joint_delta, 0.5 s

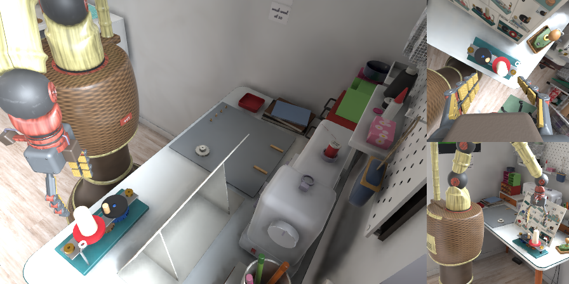R joints 46 14 31 99 0 36 -72, 393 -371 977, -1 1 -100, 45 -89 -1, 98. Torso joints 287. Base. Camera 821 -559 1542, -29 64 -71, 87 49 8

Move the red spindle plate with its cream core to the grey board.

R499520507487499483290500
